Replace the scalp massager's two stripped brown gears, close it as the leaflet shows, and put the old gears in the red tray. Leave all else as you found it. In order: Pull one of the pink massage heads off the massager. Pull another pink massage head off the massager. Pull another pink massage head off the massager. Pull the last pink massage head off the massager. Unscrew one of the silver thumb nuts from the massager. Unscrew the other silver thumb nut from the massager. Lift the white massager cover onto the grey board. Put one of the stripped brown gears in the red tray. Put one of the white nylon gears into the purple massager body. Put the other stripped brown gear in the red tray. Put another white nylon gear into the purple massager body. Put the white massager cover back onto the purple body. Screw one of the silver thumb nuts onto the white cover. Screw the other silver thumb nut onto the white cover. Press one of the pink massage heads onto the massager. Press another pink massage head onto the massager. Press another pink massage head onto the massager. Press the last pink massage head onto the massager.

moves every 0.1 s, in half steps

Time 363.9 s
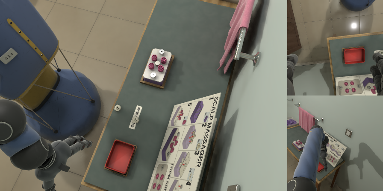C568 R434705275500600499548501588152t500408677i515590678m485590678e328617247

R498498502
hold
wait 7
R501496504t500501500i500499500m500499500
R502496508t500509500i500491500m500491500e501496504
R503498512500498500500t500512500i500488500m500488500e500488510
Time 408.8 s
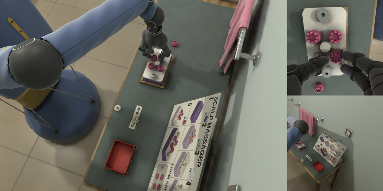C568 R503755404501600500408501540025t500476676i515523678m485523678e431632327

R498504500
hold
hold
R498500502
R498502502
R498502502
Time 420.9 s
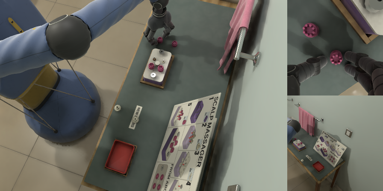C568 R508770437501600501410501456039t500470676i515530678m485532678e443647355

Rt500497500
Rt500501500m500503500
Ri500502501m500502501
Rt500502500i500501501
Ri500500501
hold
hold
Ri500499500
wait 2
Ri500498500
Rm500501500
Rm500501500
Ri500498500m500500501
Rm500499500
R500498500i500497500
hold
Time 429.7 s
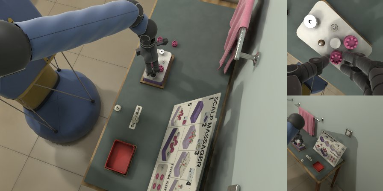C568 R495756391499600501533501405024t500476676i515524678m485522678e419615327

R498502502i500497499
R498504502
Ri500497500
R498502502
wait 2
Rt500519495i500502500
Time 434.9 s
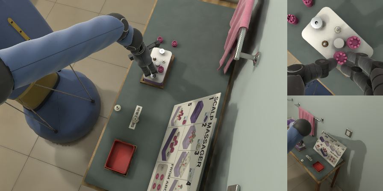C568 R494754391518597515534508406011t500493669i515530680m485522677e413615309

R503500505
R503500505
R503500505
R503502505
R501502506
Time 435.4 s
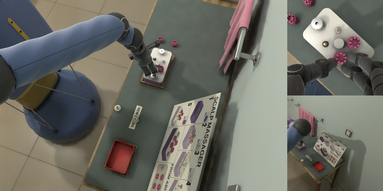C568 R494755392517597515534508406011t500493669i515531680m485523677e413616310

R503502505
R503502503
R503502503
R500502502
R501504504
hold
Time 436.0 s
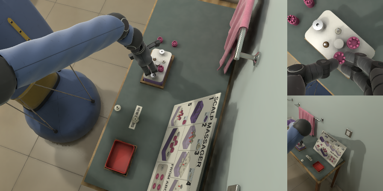C568 R495756392518597515534508406006t500496667i515526678m485523678e414616310

hold
hold
Rt500515490
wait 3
R503502503t500508495i500489496
R503498503t500500501i500499500
R503490503499498504500t500498500i500501500m500502500
R501484504493498508500t500497500i500502500m500504500
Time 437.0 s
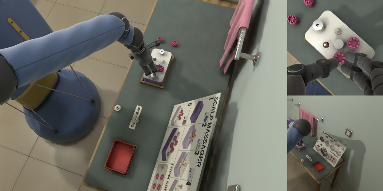C568 R495755392518597515534508406008t500495668i515527679m485523678e414616310

R501478504488496513500t500496500i500503500m500505500
R503478503487496515500t500490503i500503499
R504480499485496518500t500483506
R503484493485496518500t500484507i500499500
R503488493488496513500t500488505i500497500
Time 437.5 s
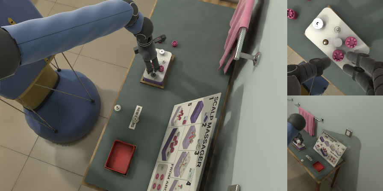C568 R495750391503600504537503407030t500478673i515531678m485528678e416612324

R501492496492498508500
R500494500t500496501
hold
hold
hold
R498500502m500499500
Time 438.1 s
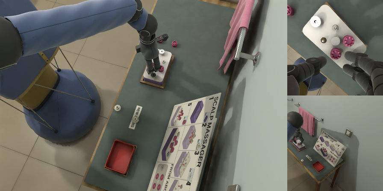C568 R495749391499600501538501407035t500471676i515529678m485528678e416611328

R498502500t500505499i500495499m500495499
R498506500t500502501i500497500m500496500
R500508500t500504499i500496499m500496499
R500510502t500499501i500500501m500500501
R500510502t500503500i500498500m500498500
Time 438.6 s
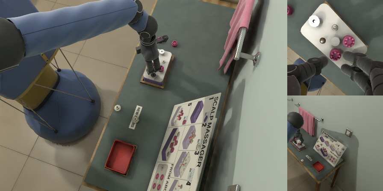C568 R496752390499600501538501407028t500474676i515525678m485524678e417612328

R498510502t500499501i500500501m500500501
R498510502t500503499i500497499m500497499
R498510502t500499500i500499500m500501500
R498510502500498500500
R498510500i500501500
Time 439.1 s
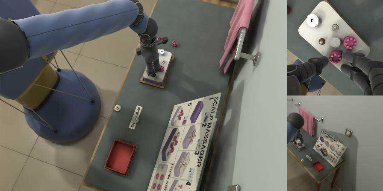C568 R496754390499600501538501407026t500475676i515523678m485523678e419614328

R498508500500500500500
R498504502
R500502502
hold
hold
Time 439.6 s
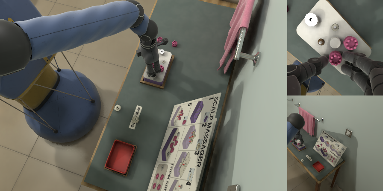C568 R496756390499600501538501407028t500474676i515524678m485524678e419615328

R498498502
hold
R498500502
R500502502
R500504502
R500504502
R498504502
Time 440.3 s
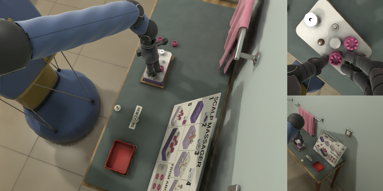C568 R496757390499600501538501407027t500474676i515524678m485523677e420615328

R500504502m500502501
R500504502
Rm500503501
hold
Rt500501501i500500501
Rt500510500i500493501m500504501
Rt500508501
Rt500506501i500495501
Rt500501502i500498501m501505502
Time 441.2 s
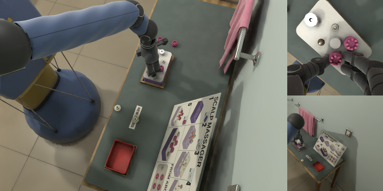C568 R496757390499600501538501407021t500479678i515522679m485523678e420615328

Rt500500501m501504501
Rt500499501i499499500m501504501
Ri499499500m501503501
Rt500498501i499500501m501504501
Rt500497501i499501501m501504501
Ri498501501m501504501
Rt500497501i498502501m501504501
Rt500496501i498503501m501504501
Ri498504501m501504501
Rt500496502i498504501m501504501
R498508500502500498500t500496502i497504502m501504501
R498506500505500495500t500495502i497504502m501504501e496504482
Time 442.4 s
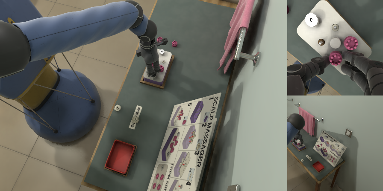C568 R496756391500600502538501407022t500479679i515523680m485524678e419615327

R498508500507500492500t500494502i497504502m501504501
R498508500507500492500
R498508500507498494500
R498506500507498494500t500498500
R498506500507500492500t500501500i500503501
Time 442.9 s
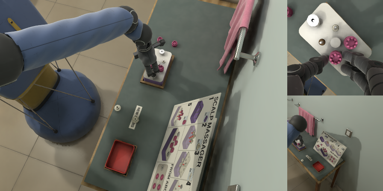C568 R495756390507599507538504408027t500474680i515523681m485523678e417615320

R500506500507500492500t500500501
R500506502507500494500t500500501
R498506502509500494500i500502501m500506502
hold
R500504502i500501500
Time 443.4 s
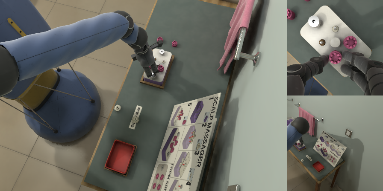C568 R495756390512599511538506408027t500474681i515524681m485523677e415615314

R498498502500500500500
Rm499506502
R500500502500500500500i500502501m500504502
R500500502i500502501
hold
Rt500523491i500507498m500504501
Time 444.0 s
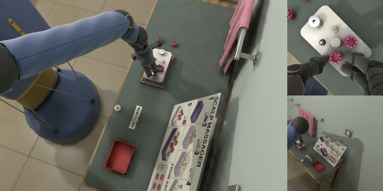C568 R495756390512599511538505408028t500474681i515525682m485524678e415615315

Rt500524491i500500498
Rt500523489i500485495
Rt500522488i500485495
Rt500522488i500485495
Rt500522488
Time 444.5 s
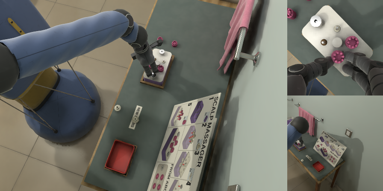C568 R495756391512599511538505408017t500487676i515526680m485527678e415615315

Rt500522487
Ri500484495
Rt500521488m500500501
hold
hold
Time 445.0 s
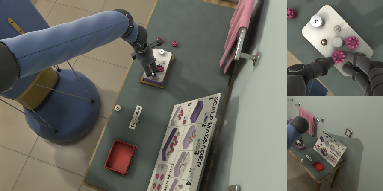C568 R495756391511599510539505408016t500488675i515526680m485527678e415615316

hold
R502500498
R502502500
R500502500
R498502500
R498502502
hold
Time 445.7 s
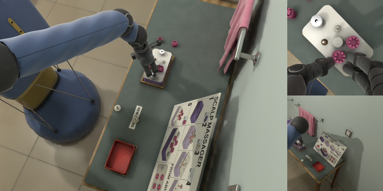C568 R494756391512599510539505408016t500489675i515527680m485527678e415615316

R498502502
hold
hold
hold
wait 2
R498502502505502497500
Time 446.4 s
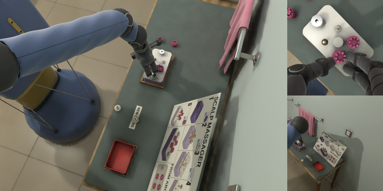C568 R494756391512599510538505408015t500490674i515528680m485528678e415614316

R497500503507502494500
R497500503508500492500
R498502502508500492500
R498500502
hold
